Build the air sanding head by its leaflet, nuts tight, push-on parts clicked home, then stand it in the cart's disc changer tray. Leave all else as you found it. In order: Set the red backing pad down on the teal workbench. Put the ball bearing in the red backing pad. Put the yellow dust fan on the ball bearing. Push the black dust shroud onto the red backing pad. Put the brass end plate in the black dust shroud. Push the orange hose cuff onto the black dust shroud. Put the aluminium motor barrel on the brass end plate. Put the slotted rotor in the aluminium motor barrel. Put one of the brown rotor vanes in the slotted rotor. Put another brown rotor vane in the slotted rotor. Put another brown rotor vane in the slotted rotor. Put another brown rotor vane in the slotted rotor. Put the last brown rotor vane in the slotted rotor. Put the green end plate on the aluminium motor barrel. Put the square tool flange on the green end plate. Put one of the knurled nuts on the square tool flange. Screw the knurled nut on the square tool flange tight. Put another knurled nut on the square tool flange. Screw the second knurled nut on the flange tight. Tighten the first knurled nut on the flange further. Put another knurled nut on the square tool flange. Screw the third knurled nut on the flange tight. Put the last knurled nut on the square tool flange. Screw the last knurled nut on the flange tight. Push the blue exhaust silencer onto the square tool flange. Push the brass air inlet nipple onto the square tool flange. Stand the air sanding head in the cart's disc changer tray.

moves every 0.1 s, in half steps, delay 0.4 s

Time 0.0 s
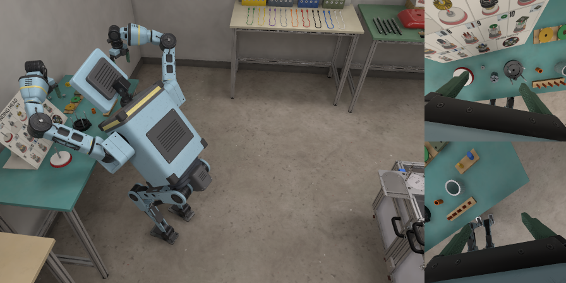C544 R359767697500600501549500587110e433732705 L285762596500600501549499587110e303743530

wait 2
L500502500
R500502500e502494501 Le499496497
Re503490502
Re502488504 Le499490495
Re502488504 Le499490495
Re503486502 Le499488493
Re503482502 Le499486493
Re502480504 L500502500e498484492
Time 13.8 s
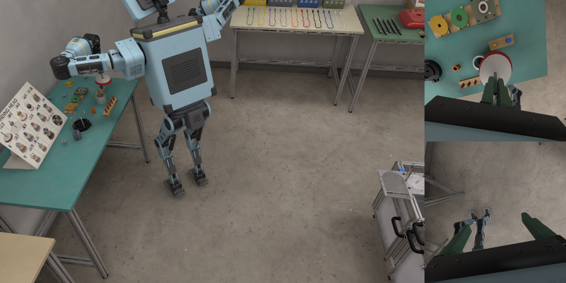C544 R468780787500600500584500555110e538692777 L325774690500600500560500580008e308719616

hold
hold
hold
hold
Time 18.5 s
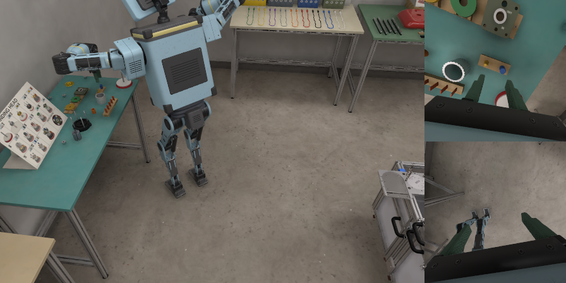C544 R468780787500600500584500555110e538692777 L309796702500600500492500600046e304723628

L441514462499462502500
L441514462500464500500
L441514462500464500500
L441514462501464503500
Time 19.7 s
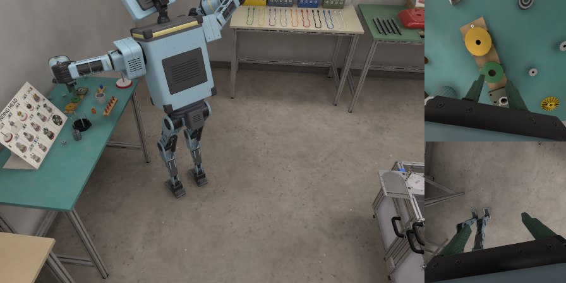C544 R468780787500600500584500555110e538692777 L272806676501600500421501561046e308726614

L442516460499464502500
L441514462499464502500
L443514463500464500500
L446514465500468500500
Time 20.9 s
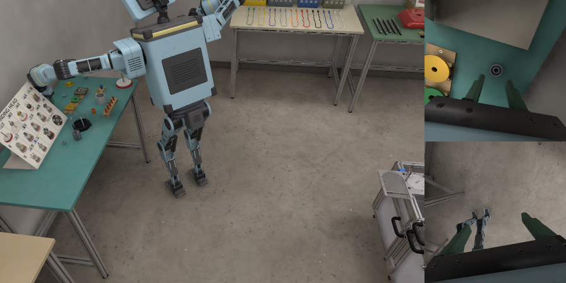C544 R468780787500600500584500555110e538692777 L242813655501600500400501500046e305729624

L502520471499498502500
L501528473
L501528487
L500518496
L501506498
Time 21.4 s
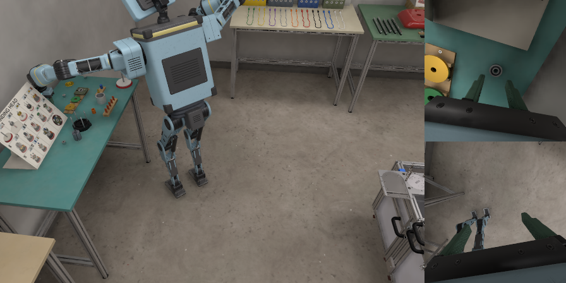C544 R468780787500600500584500555110e538692777 L242815653500600500400500500046e305729623

hold
L500500500500500500460
L500500500500500500460
L499500502500500500461
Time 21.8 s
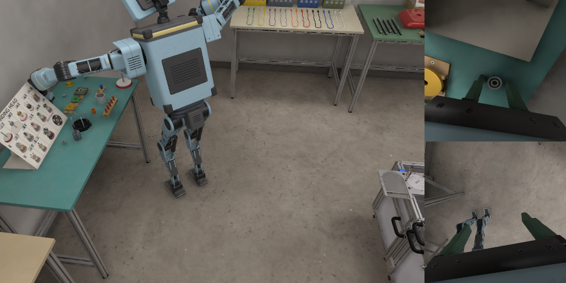C544 R468780787500600500584500555110e538692777 L242819650500600499400500499046e305731623

hold
L500500500
hold
hold
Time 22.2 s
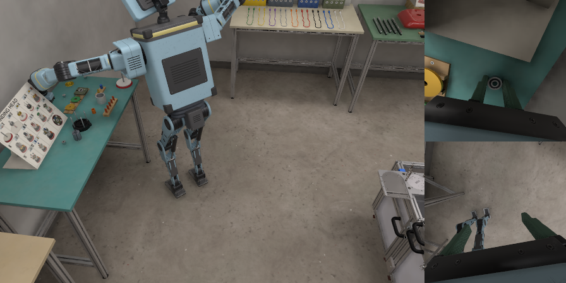C544 R468780787500600500584500555110e538692777 L242819650500600500400500499029e305731623

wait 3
L505480503
L513460510
L536456525
L561468542
L577476555
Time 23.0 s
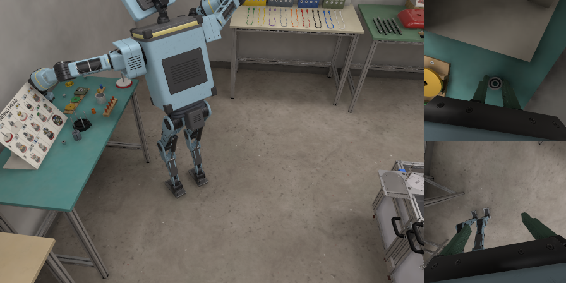C544 R468780787500600500584500555110e538693777 L242819650500600499400500499029e306730622

L584478559
L585480560
L585480560
L585480560
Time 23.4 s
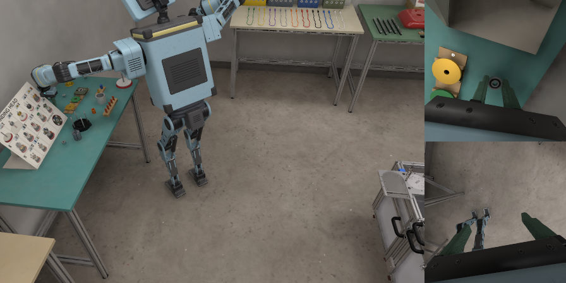C544 R468780787500600500584500555110e538692777 L251811657499600499400499499029e308727614

L585482560
L585482560501502498500
L587482561e490492522
L585480560e489488528
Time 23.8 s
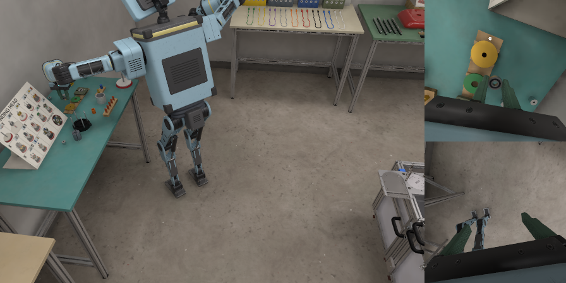C544 R468780787500600500584500555110e538692777 L270806671499600499400499499029e310726611

L585480560e486490536
L586482558e485494542
L585480560e484490553
L584480559e484488556
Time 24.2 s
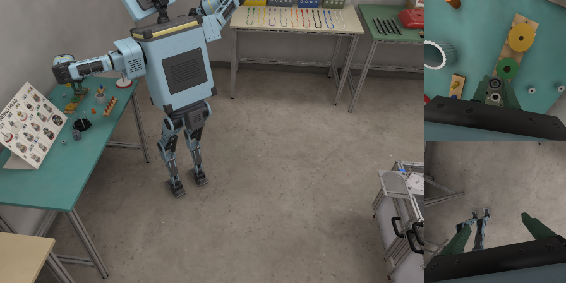C544 R468780787500600500584500555110e538692777 L288802684499600500400499500029e308724615

L585480560
L585480560
L585482560
L585482560
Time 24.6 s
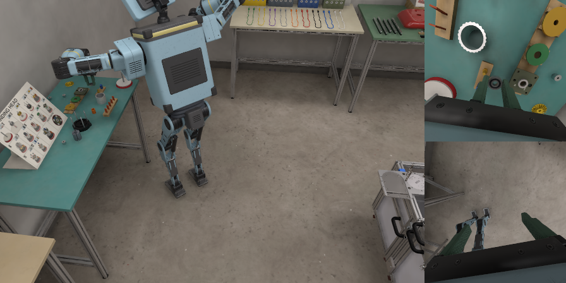C544 R468780787500600500584500555110e538692777 L306798698499600500400499500029e304722626

L585482560e498486589
L580486557e503486587
L574492551e508492583
L558498540e512496569
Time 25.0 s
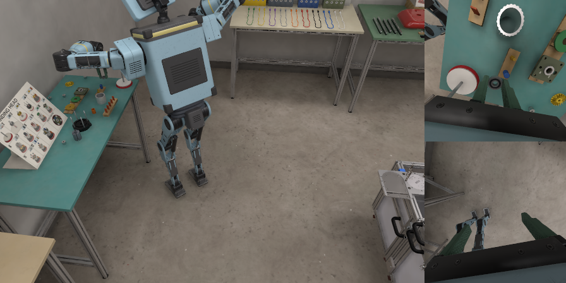C544 R468780787500600500584500555110e538692777 L324794711499600500400499500029e302721643

L540506527
L522504515
L507502504
hold
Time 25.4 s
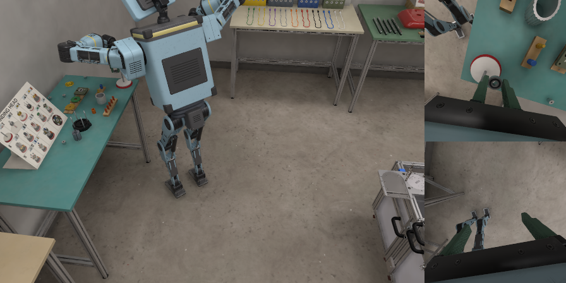C544 R468780787500600500584500555110e538692777 L341791723499600500400499500029e303719661

hold
hold
L497504501
L497510501
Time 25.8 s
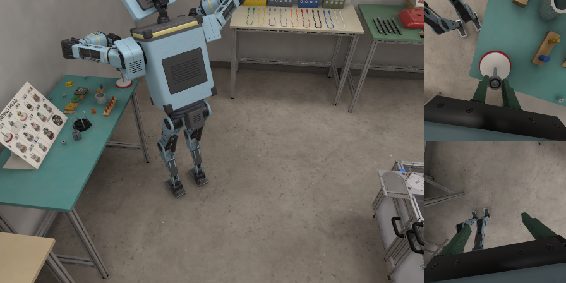C544 R468780787500600500584500555110e538692777 L345792726500600500400500500029e304719664

L497512501
L499510502
L500510500
L501512498
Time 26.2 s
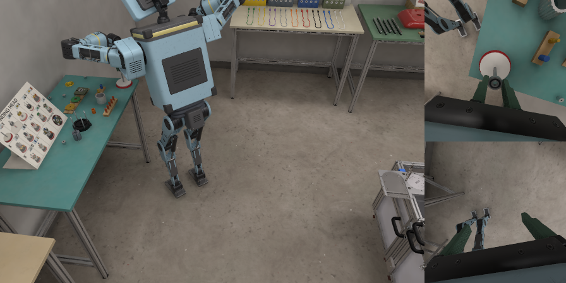C544 R468780787500600500584500555110e538692777 L344793726500600500400500500029e304720664

L500510500
hold
hold
hold
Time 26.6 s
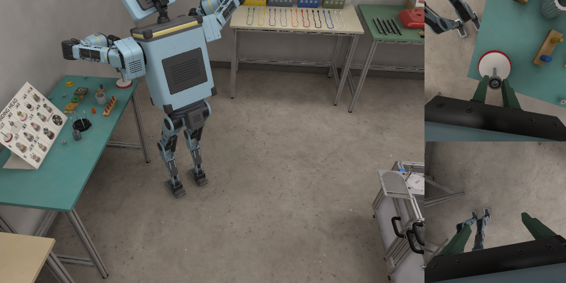C544 R468780787500600500584500555110e538692777 L344795726500600500400500500029e304721664

L500516500
L500532500
L500546500
L499550502
L499554502
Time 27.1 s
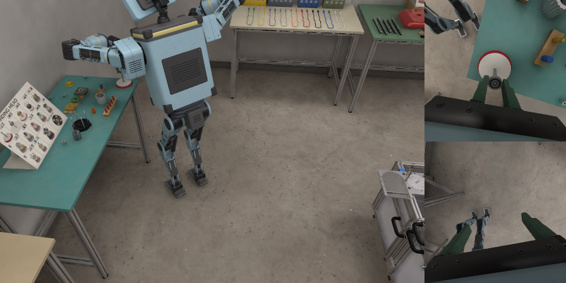C544 R468780787500600500584500555110e538692777 L344796726500600500400500500029e304722664

L500550500e502518508
L500542500
L500530500
L500516500
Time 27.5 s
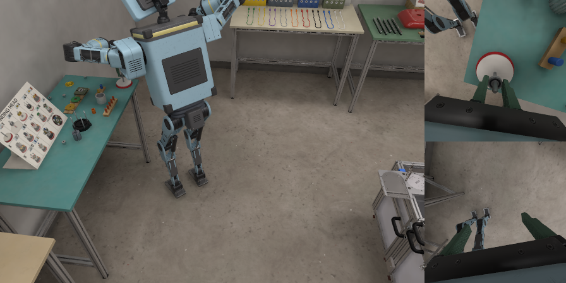C544 R468780787500600500584500555110e538692777 L344806726500600499400500500029e305727666

hold
hold
L500500500500500500510
L500500500500500500509
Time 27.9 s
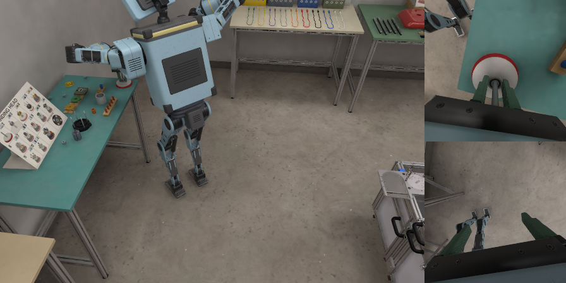C544 R468780787500600500584500555110e538692777 L344814726500600500400500500029e305730668

hold
hold
L500496500
L500480500
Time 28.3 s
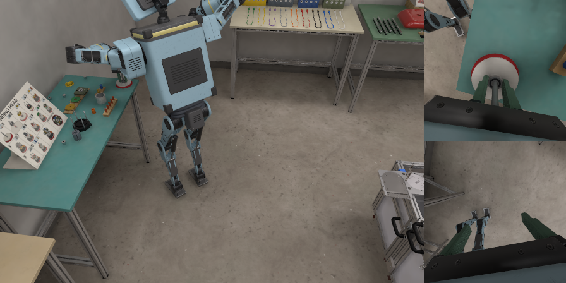C544 R468780787500600500584500555110e538692777 L344814726500600500400500500039e305730668

L500462500
L500442500
L501428498
L500424500e496460486
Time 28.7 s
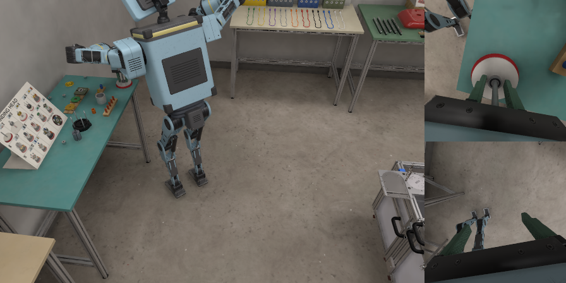C544 R468780787500600500584500555110e538692777 L344813726500600500400500500038e305729667

L500426500e497460489
L499440502e499468493
L500458500
L499474502
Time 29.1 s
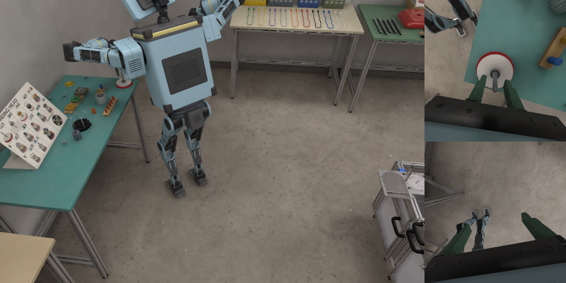C544 R468780787500600500584500555110e538692777 L344798726500600500400500500038e304722664

hold
hold
L500500500
hold
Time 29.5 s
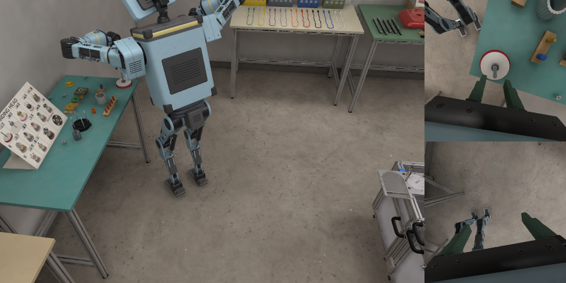C544 R468780787500600500584500555110e538692777 L344788726500600500400500500038e304717663

B501504500
B503512501
B505520501
B506526501
B507530501
B507531501
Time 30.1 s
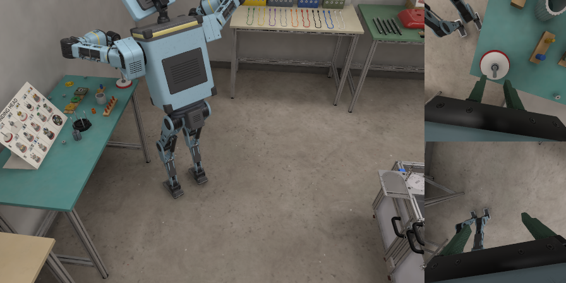C544 R468780787500600500584500555110e536692776 L344788726499600500400499500038e302717662

B507529501
B506525501
B504519501
B502511501
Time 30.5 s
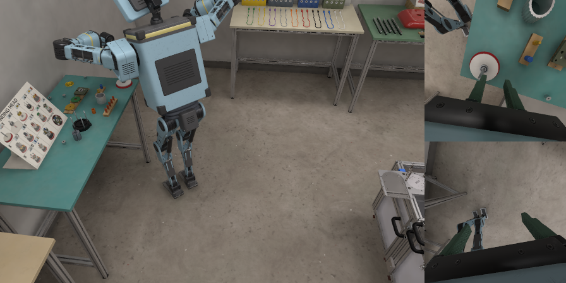C544 R456780783500600500583500555110e523692772 L332788721500600500400500499038e290717658

hold
hold
hold
hold
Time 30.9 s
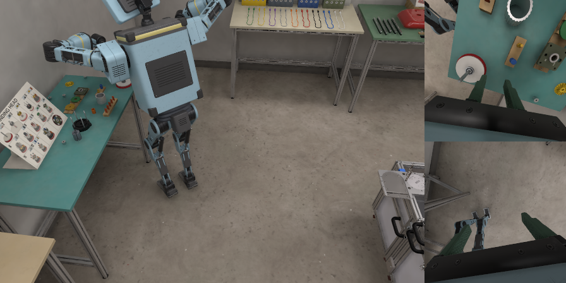C544 R445780779500600500583500555110e515692769 L322788717500600500400500499038e282717654

hold
hold
hold
L485506503500508500536
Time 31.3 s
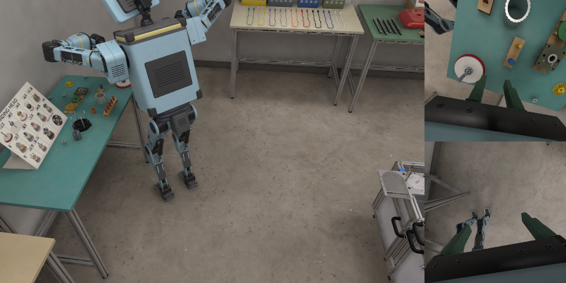C544 R446780779500600500583500555110e515692769 L322788717500600500400500499038e282717654

L465512505500516500500
L446518506500524500500
L435522509500530500500
L428524510500534500500
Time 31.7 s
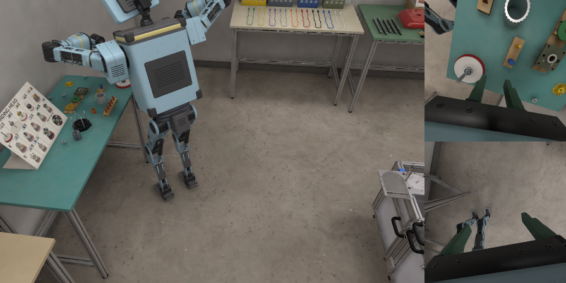C544 R446780779500600500583500556110e515692769 L322788717500600500400500500038e282718653

L422526511500538500500
L422526511500538500500
L420528512500538500500
L420526512502538501500
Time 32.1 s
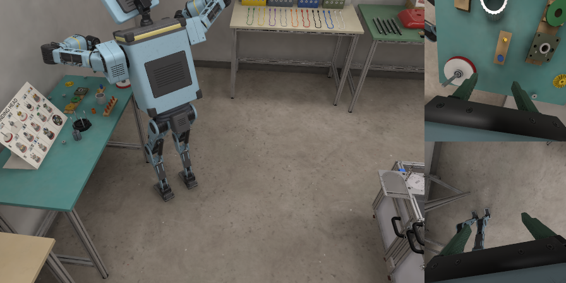C544 R446780779500600500583500556110e515692769 L310792719500600500402500519074e281720650

L422526511502538501500e501506503
L422524511500538500500
L421526513500538500500
L421528513502538501500
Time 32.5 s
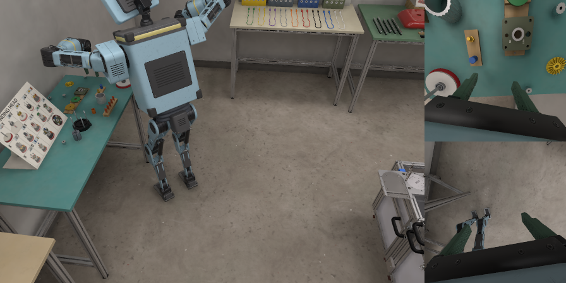C544 R446780779500600500583500556110e515692769 L292798721500600499411500546074e281723648

L420526512502538501500
L421526510499538502500
L424526512499538502500
L427524511502536501500
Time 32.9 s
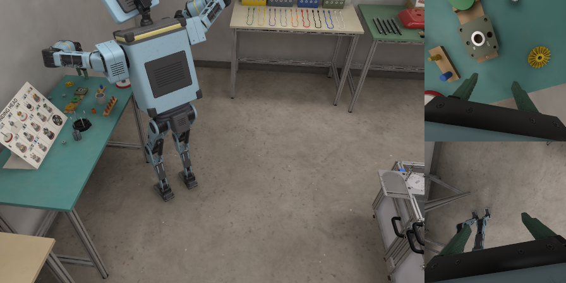C544 R446780779500600500583500556110e515692769 L275804723501600500427501568074e282726651

L432522510502532501500
L445518508500526500500
L462514506500520500500
L479506504
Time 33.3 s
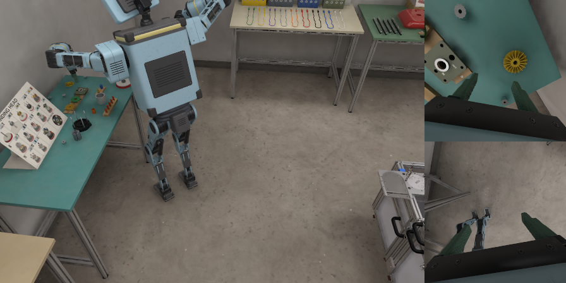C544 R446780779500600500583500556110e515692769 L258809725500600500449501586074e283731658

L493502501501504503500
hold
hold
L501512503500498500500
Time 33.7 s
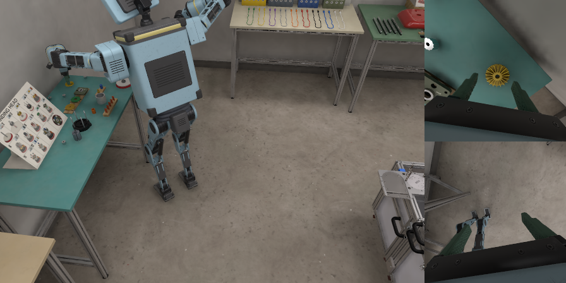C544 R446780779500600500583500556110e515692769 L248813726501600500465500594074e286734664

L502526504498498499500
L502530504
L501526503
L500514500
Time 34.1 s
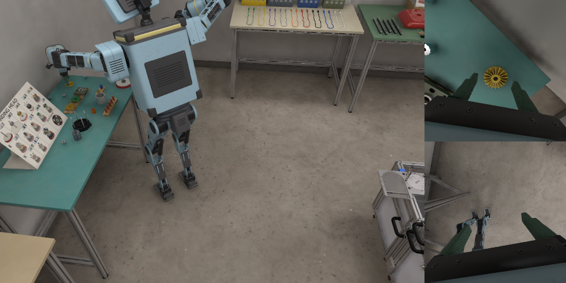C544 R446780779500600500583500556110e515692769 L248813726500600500465500594074e286735664

hold
hold
L500500500500500500460
L500500500500500500460
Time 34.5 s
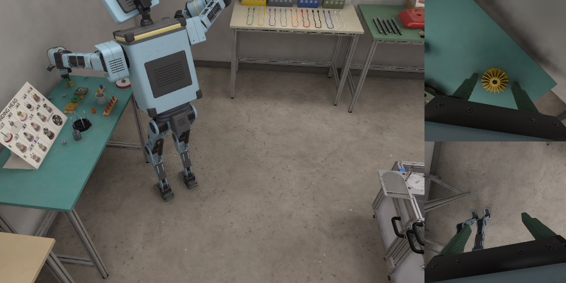C544 R446780779500600500583500556110e515692769 L248819727500600499465501594074e287738667

L500500500500500500460
L500500500500500500460
L500500500500500500490
L500500500500500500490
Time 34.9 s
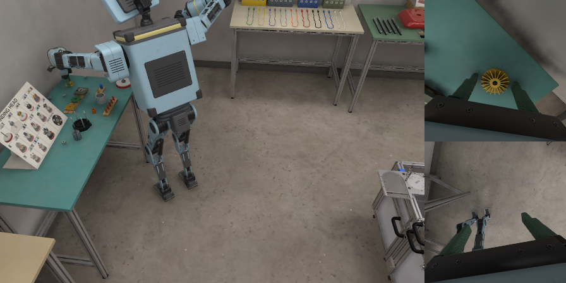C544 R446780779500600500583500556110e515692769 L248819727500600500465501594063e287738667

L500500500500500500490
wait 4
L500478500
L500452500
L500428500
L500414500
L500406500
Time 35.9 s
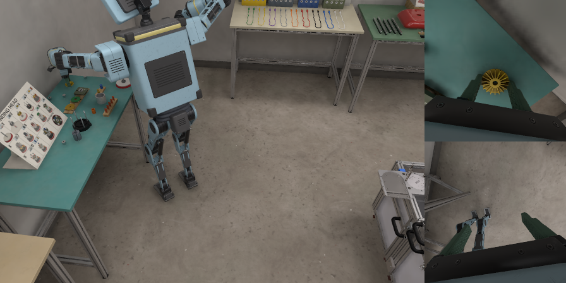C544 R446780779500600500583500556110e515692769 L248819726500600499465501594056e287737666

L498410499e493450489
L498426499
L500446500
L500472500
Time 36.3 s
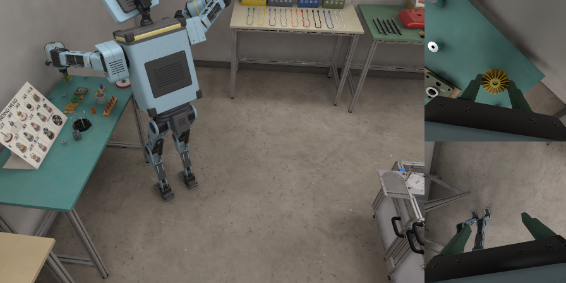C544 R446780779500600500583500556110e515692769 L248803727500600500465500594056e284728662

hold
L500500500
hold
hold
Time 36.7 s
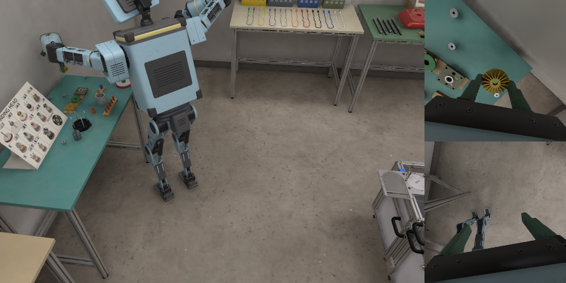C544 R446780779500600500583500556110e515692769 L248788727500600500465500594056e284721660

hold
B500498503
B500494511
B501489522
B502483534
B503478545
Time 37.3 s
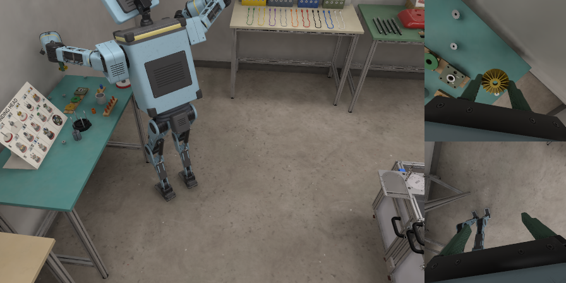C544 R446780779500600500583500556110e515692770 L248788726500600500465500594056e284721660

B503473555
B503469563
B504466568
B505465571
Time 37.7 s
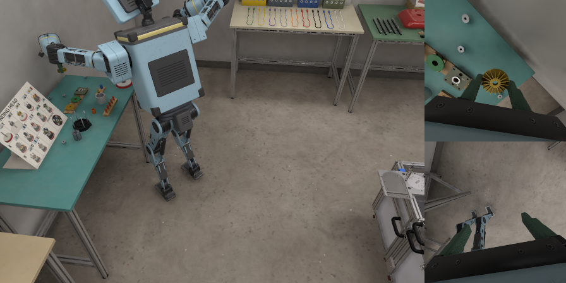C544 R441780784500600500579500562110e509692782 L248788716500600500458500591056e290721651

B505465572
B505465572
B505466570
B504468565
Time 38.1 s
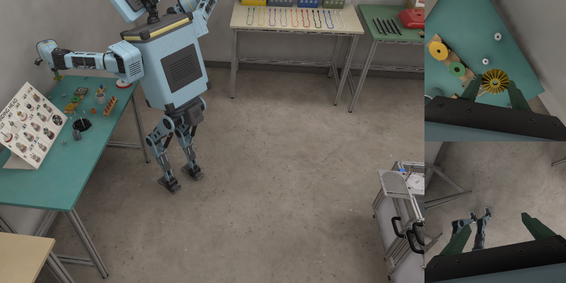C544 R428780795500600500565500576110e494692807 L251788691500600500441500581056e306721635

B503471559
B503476550
B502481541
L498502499 B501486529
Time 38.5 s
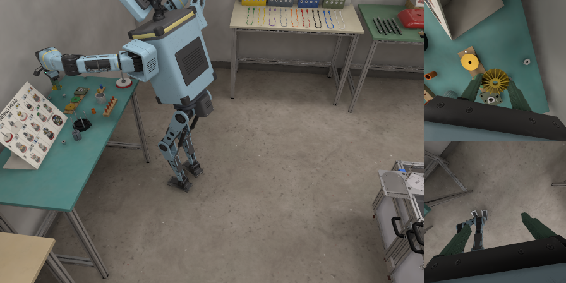C544 R411780804500600500548500588110e474692829 L260788665500600500425500566056e325721621

B501491517
hold
hold
hold
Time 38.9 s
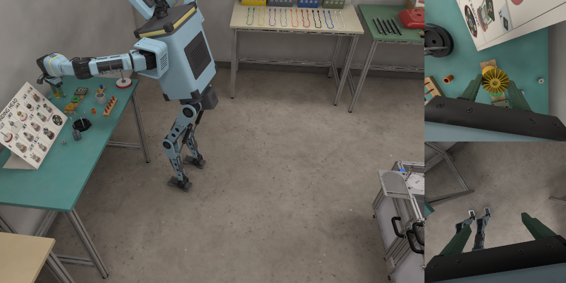C544 R398780807500600500535500594110e459692840 L269788649500600500417500555056e338721615

hold
hold
hold
hold
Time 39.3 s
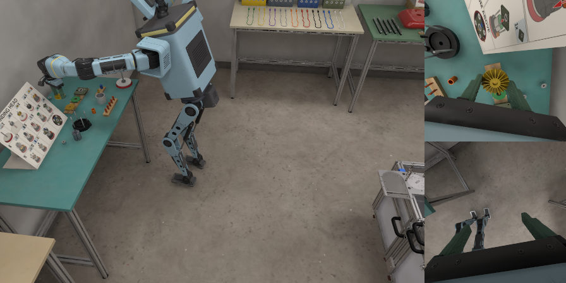C544 R397780808500600500533500594110e458692841 L270788647501600500416500554056e338721615

hold
L514500515500504500500
L532502532500508500500
L548502548500512500500
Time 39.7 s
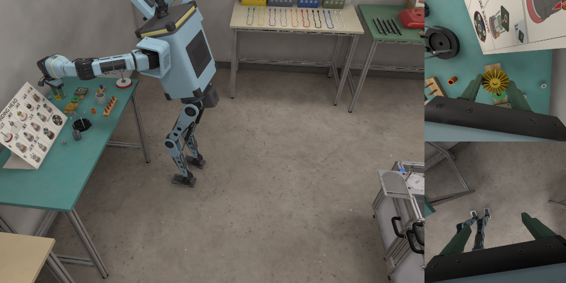C544 R397780808500600500533500594110e458692841 L270788647501600500416500554056e338721615

L559502559500514500500
L567502568500516500500
L570502572501516498500
L572502576501518498500
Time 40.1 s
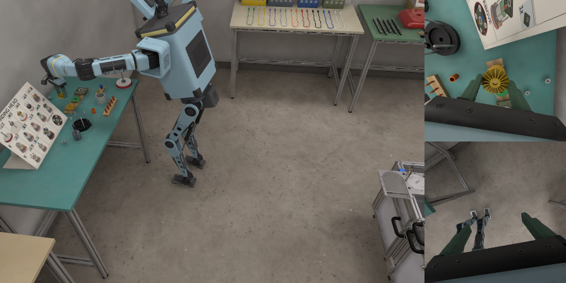C544 R397780808500600500533500594110e458692841 L276788653500600500419500558056e339721613

L573502574500518500500e495492513
L575504575500518500500e494490519
L573504574501518498500e490494526
L573504574501518498500e488498533
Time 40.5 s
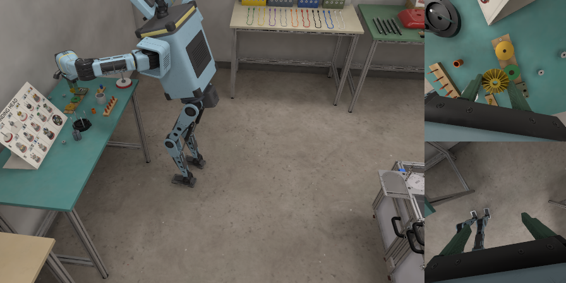C544 R397780808500600500533500594110e458692841 L290789669500600500427500568056e340720612

L573504574501516498500e488500537
L572500576500518500500e489496544
L575506575500518500500e487500550
L573504574501518498500e487500555
